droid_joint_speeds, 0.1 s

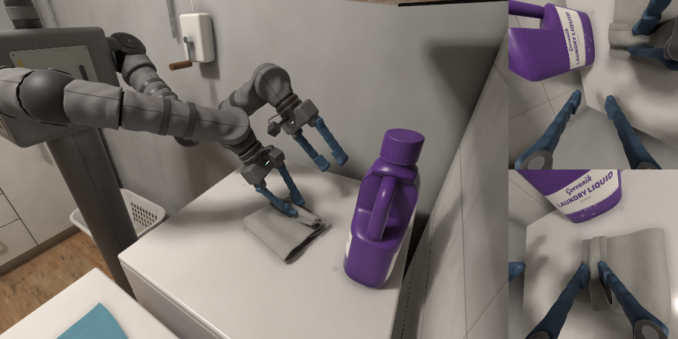R joints 89 -14 -118 44 -115 50 -111, 737 165 892, 57 20 -80, -6 -96 -28, 20. L joints 49 -6 9 79 139 100 34, 788 264 989, 68 7 -73, -71 30 -64, 50. Camera 948 -305 1303, -50 70 -51, 83 56 -3

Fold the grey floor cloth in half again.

[0.37, 0.26, 0.02, 0.58, -0.03, 0.15, 0.19, 0.84, 0.00, 0.00, 0.00, 0.01, -0.01, 0.01, 0.00, 0.60]
